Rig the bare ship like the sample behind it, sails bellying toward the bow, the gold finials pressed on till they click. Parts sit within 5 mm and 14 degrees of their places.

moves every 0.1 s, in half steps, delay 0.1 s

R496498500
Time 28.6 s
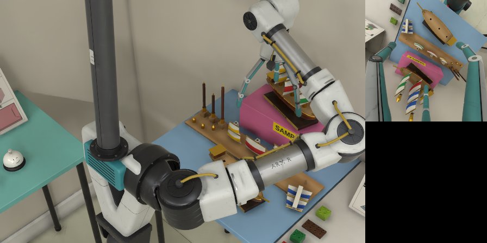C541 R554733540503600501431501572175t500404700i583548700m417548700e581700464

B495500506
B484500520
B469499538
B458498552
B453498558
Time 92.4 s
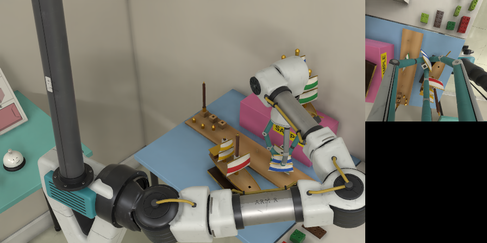C541 R560762513502600499412502452015t500489699i513508699m488508699e573703426

R413394526492442501500e483442568
R414394527492442501500e473418559
R414396527492442501500e460396554
R416402527492444501500e451388544
R421414522493450503500e452406542
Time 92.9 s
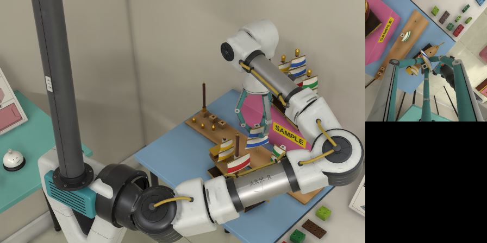C541 R542740520504600495440498420015t500489699i513508699m488508699e568687440

R442452516494464502500
R464488508496480502500
R486508502
hold
hold
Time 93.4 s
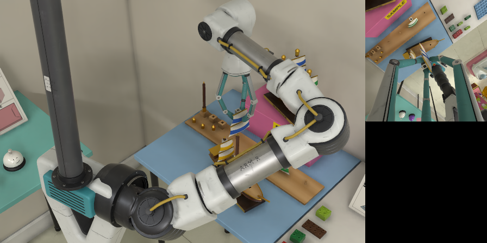C541 R531731523504600491461494408015t500489699i513508699m488508699e561675447

hold
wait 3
R498500501
R500502500499502498500
R500504500
R498504501
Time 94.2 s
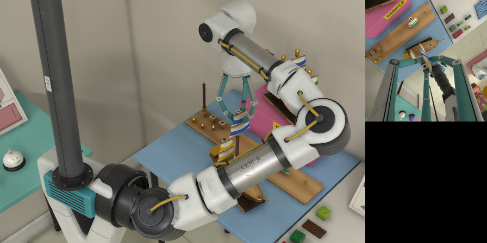C541 R531732523504600491461494408015t500489699i513508699m488508699e562676447

R498506501
R496508502
R497512499
R496514500
R497514499
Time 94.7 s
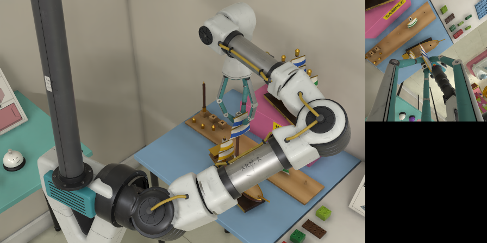C541 R531734523505599491460494408015t500489699i513508699m488508699e562677447

R497514499
hold
hold
hold
hold
R496510502500504500500
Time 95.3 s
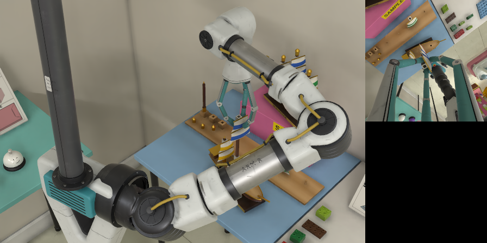C541 R531737523505600491460494408015t500489699i513508699m488508699e563678447

R496526502500508500500
R496548502500508500500e509518496
R497564499502506499500
R497570499502504499500
R497570499
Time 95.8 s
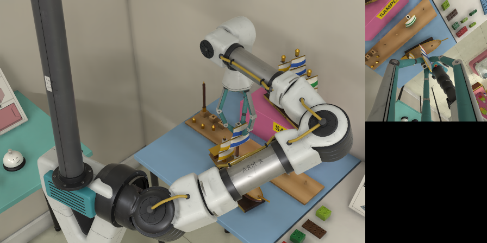C541 R531745523504600491457494410015t500489699i513508699m488508699e564680447

R497558499
R497542499t500502500i493497498m506498499
Rt500501500i498499500m502499500
R496508500t500499500i501500500m499500500
Ri501501500m499501500
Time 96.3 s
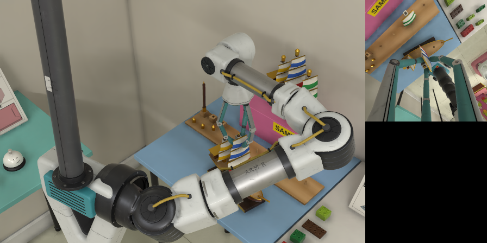C541 R531755523504600492456494410016t500488700i514509700m487508700e566686447

Rt500498499i501501499m498501499
Rt500497500i502501500m498502500
Rt500492500i505502500m495503500
Rt500489500i508504500m492504500
Rt500491500i505503500m494503500
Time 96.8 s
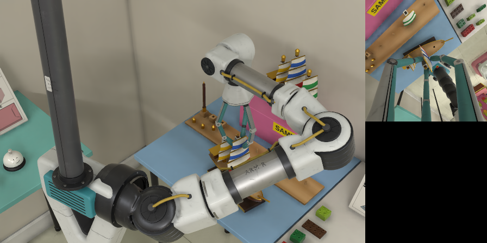C541 R531756523504600492456494410027t500482699i518511700m483511700e566686447

hold
Rm499500500
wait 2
R497478499e496488495
R495456504t500502500i498498500m502499500
R491438521t500504500i496497500m504498500
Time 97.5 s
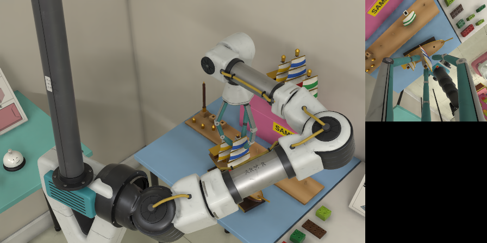C541 R531754523504600492456494410038t500475699i522513700m478513699e566686447

R485434543501498502500i496497500
R478456577501496502500t500501500
R471482606503496503500t500505499i493496498m507496498e467488587
R465506623505496502500t500501500i498499500m501499500e462496601
R464516630505494502500t500504499i494497498m506496498
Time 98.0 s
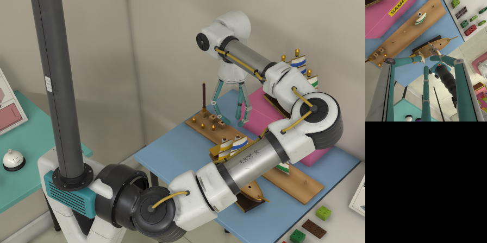C541 R528745537503600492458494410023t500481699i515508699m485509698e561680457

R462520631505494502500t500499501i503502501m497501501
R459520634507494501500
R459518634507494501500e441520603
R459516634507494501500e432520602
R462518633508494503500e427522600
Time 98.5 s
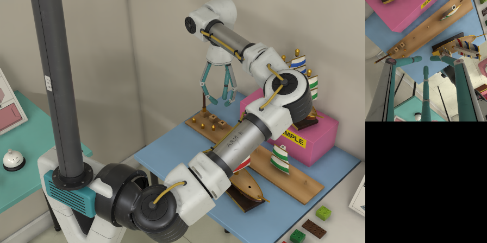C541 R520750566501600495462496408026t500480700i517510699m483509699e550682480

R462520633508494503500
R464522630507494501500
R463522628507494501500
R462522627507496501500
R462524620507496501500
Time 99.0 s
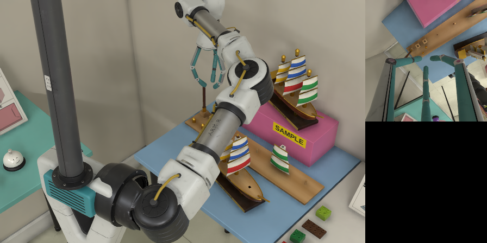C541 R512754594499600499466499406026t500480700i517510699m483510699e531688502

R470530593506496500500
R478534561
R491526530
hold
R499502503
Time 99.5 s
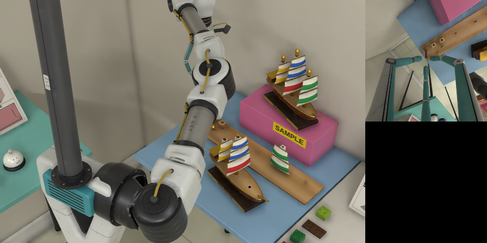C541 R507761610498600501468501405026t500480700i517510699m483510699e510697516

hold
hold
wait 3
R496498495
hold
hold
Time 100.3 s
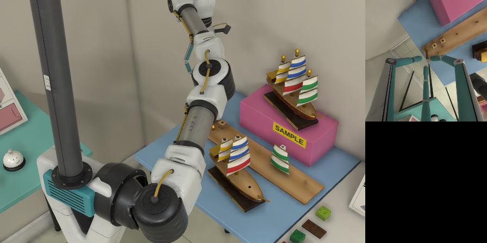C541 R507761611499600502468501405026t500480700i517510699m483510699e510698516

hold
R498516494e504504498
R498536494
R500564494
R501586493
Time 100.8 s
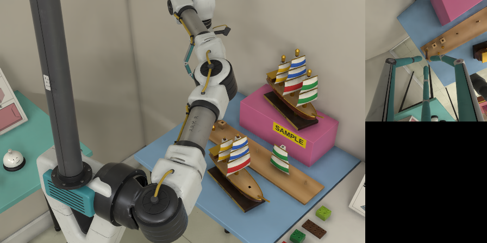C541 R507763610499600502468501405026t500480700i517510699m483510699e511698516

R500602494
R500604494e521552498
R496600495e510548502
R492590497
R493572499
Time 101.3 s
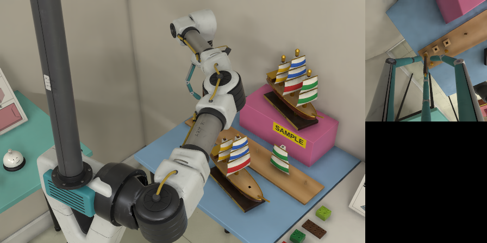C541 R508783610499600502468501405026t500480700i517510699m483510699e517707515

R497550499
R497526499
hold
R497502497
Rt500503500i498499500m502499500
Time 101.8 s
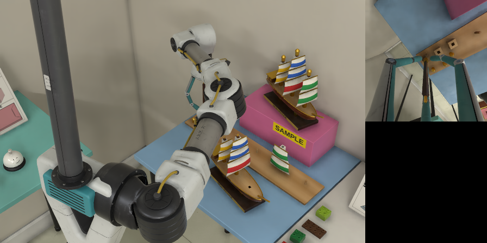C541 R507794610499600502468501405026t500480700i517510699m483510699e517713516

Rt500505500i496498500m504498500
Rt500505500
Rt500505500i496498500m504498500
Rt500504500i496498500m504498500
Rt500501500i500499500m500501500
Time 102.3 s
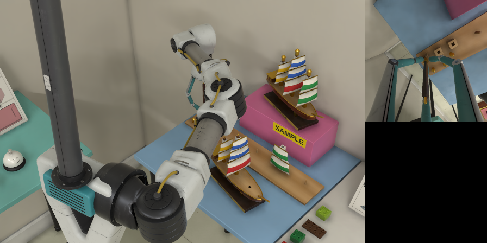C541 R507794610499600502468501405016t500486700i513508699m487507699e517713516

Rt500503499i497498499m503498499
hold
R497496499t500503499i496498499
R497484499
R497472499i497498499
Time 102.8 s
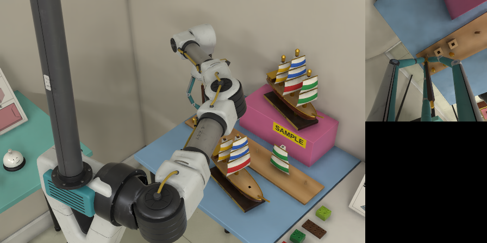C541 R507794610499600502468501405012t500488699i511506699m489506699e517713516

R500462500m503499499
R500460500
R500470500
hold
R497492497
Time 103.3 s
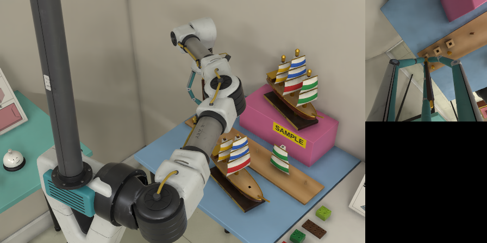C541 R508788610499600502468501405011t500488699i510506699m489506699e517710516

hold
hold
hold
R503484486
R508470468e538476477
R516450441501502502500e571456457
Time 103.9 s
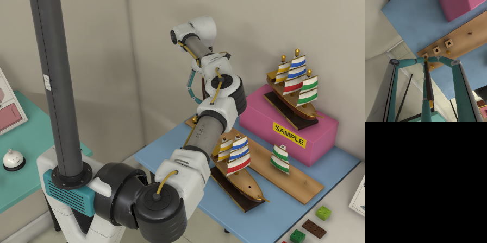C541 R508786609499600502468501405011t500489699i510506699m489506699e517709515

R521438415499504503500e589448439
R527428400e596446425
R529426393498504501500e592448418
R529426388496506502500e583448413
R529428388496506502500
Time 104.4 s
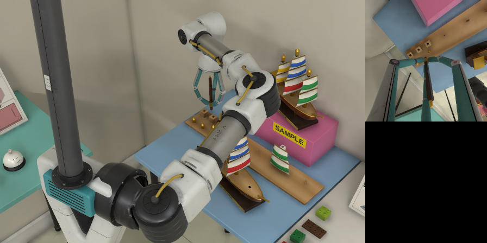C541 R514773591498600502465502406011t500489699i510506699m489507699e536698502

R532428389496506502500
R534430390496504502500
R534430390496504502500e555464410
R532428391496506502500e549464406
R530430390e543466406
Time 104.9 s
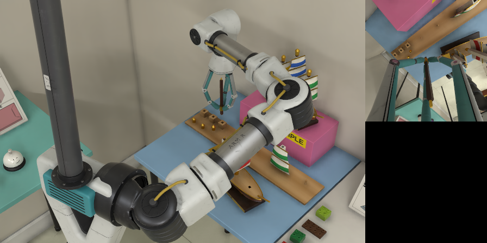C541 R521759568497600501462500408011t500488699i510506699m489507699e552689482

R530432390496506502500e540474405
R529432388e537478402
R528430386496506502500e534482399
R530430385e529484399
R532432385496506502500
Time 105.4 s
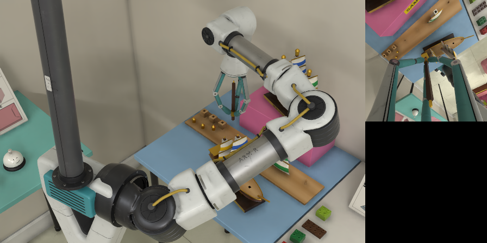C541 R528744544496600500458499409011t500488699i510506699m489507699e560682460

R531446383
R526466381496506500500
R523510390496506500500
R520554407e525544409
R518592429e523554425
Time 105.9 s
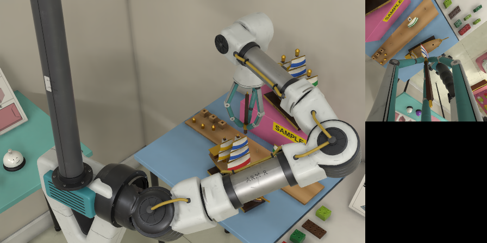C541 R535738520496600499454498411011t500488699i510506699m489507699e566683438

R513614449498502501500e521560441
R508626466498502501500e520564459
R504628479e517562473
R504622488e514556481
R504610494e512550486
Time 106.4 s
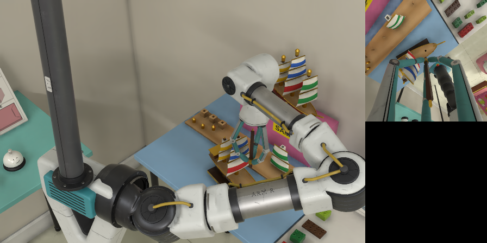C541 R538763510495600498453496412011t500488699i510506699m489507699e571694427

R501586497
R497562499
R496534500
R497516499
hold
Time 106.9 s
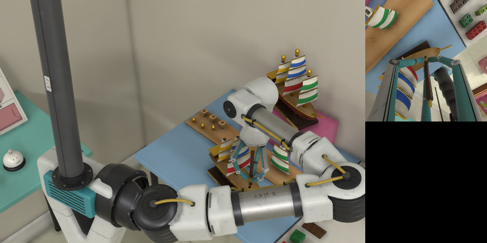C541 R539779510495600498453496412011t500488699i510506699m489507699e572702426

R497498499i498497499m502498499
hold
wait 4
R498496501
hold
hold
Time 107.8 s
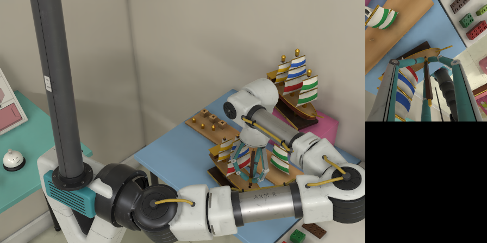C541 R539779510496600498453496412011t500488699i511505699m489506699e572702426

R496498502
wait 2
R497498499
R495498498
R492498497501502497500
hold
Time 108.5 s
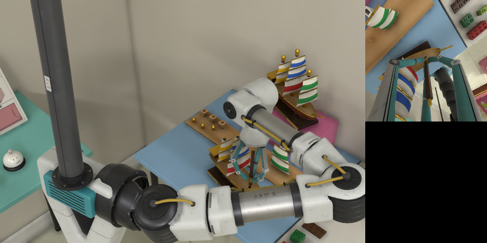C541 R539779510496600498453496412011t500488699i511505699m489506699e572702426

R493500499501502497500
R496500500
R498502501
R498502501
R497504499
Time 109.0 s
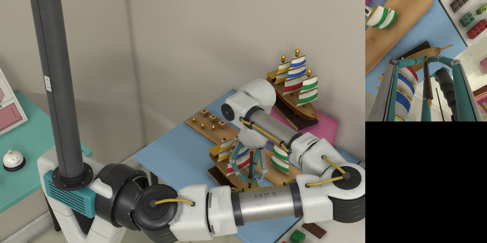C541 R539779510497600499452497412011t500488699i511505699m489506699e572702426

R497506499i497499499m501497500
R497508499
R496508502
hold
Ri498497499m503499499
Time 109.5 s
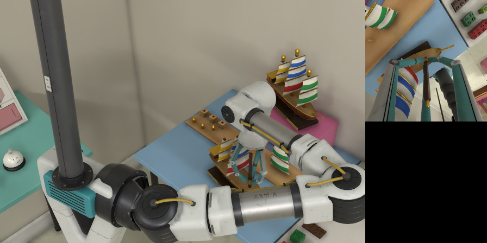C541 R538781510497600499452497412011t500488699i510506699m488505699e573703426

R497498499
hold
hold
hold
hold
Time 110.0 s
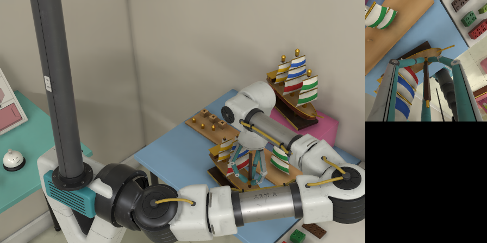C541 R538781510497600499452497412011t500488699i510506699m489506699e573703427

hold
hold
R497504499500498500500
R496512500500494500500
R496520500500492500500
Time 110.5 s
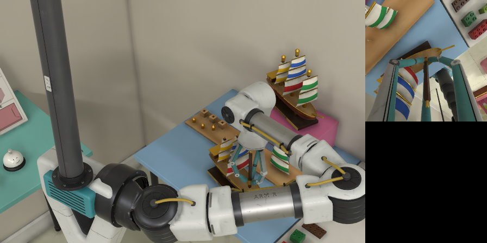C541 R538782510497600499453497412011t500488699i510506699m489506699e573703426

R496520502i498499499
R498514501501496497500t500501500i499500500m501500500
Rt500499500i501500500m499500500
Rt500498500i501500500m499501500
Rt500498500i502501500m498501500
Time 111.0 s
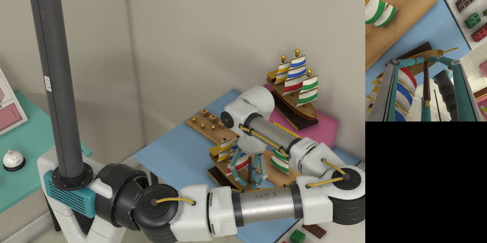C541 R538785510498600499456498410013t500488699i511506699m488506699e573705427

Rt500497500i502501500m497501500
Rt500496500i504502500m496502500
Rt500496500
hold
Ri501501500
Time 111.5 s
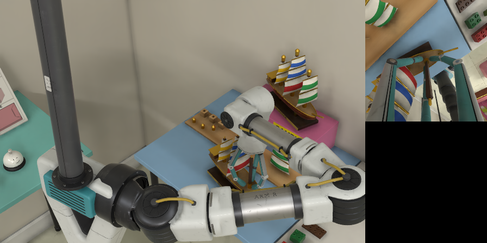C541 R538785510498600499456498410023t500482699i515508699m484509699e573705427

hold
hold
hold
hold
hold
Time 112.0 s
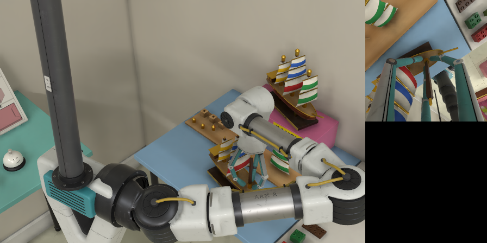C541 R538785510498600499456498410024t500482699i516509699m484509699e573705427

hold
hold
R497478499
R497454499
R497418497e494466485
R496392495e491456489
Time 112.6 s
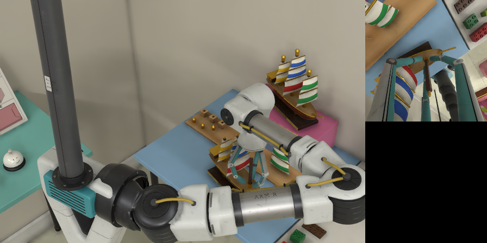C541 R538781510498600499456498410024t500482699i516509699m484509699e573704427

R495372498e490452491
R496364502e488448496
R501364508498508501500
R509374516500520500500t500497500i503502500m498502500
R524406531499542498500t500495500i504503500m496503500
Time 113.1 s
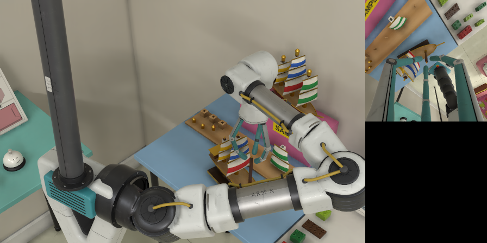C541 R539755511498600499454498411024t500482699i516509699m484509699e570693426

R537442543501560497500t500495500i504502500e491472521
R548480552503572497500
R551502554503578497500
R549520555505580496500
R550528557505580496500e500504530
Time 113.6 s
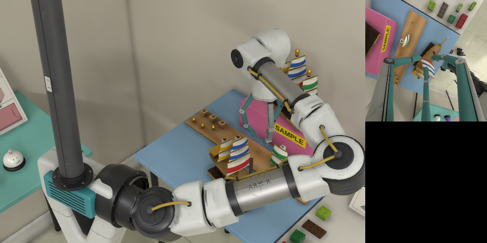C541 R548747520499600501419500441034t500476699i520512699m480512699e568688431

R548532558505578496500e499502529
R549534555505578496500e499504533
R550542553505578496500e501510528
R551554550506578498500e502514530
R547574545506572498500
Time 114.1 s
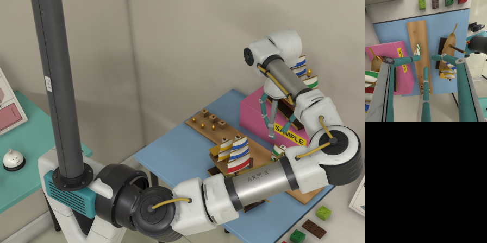C541 R560755530503600503400503495034t500476699i520512699m480512699e568688438

R540590538506562498500
R525588524504542498500
R512570512504524498500
R502542506
hold
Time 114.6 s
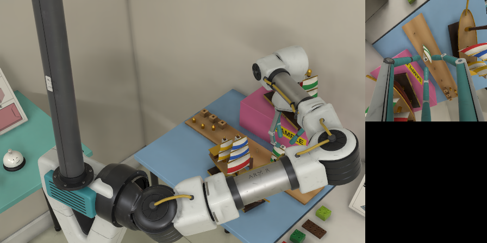C541 R567771536505600504405503530034t500476699i520512699m480512699e569694444

hold
hold
hold
R496518500
R494536500
R494544500e503516503
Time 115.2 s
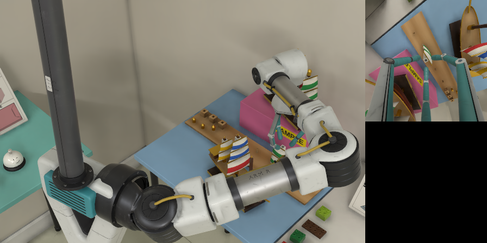C541 R567774536505600505405503531034t500476699i520512699m480512699e570695444

R496538500
R496522500
R496510500
hold
Rt500503500i498499500m502499500
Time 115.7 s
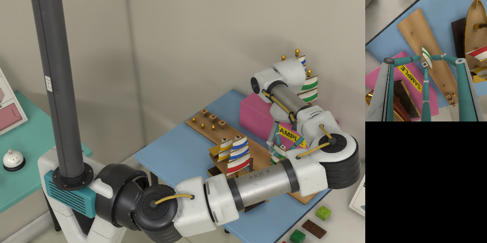C541 R566781536505600505405503531034t500476699i520512699m480512699e570697444

Rt500508500i493496500m507496500
Rt500512500i490494500m510494500
Rt500502499i497498499m503498499
Rt500506498i493496497m507496497
Rt500502499i498499499m502499499
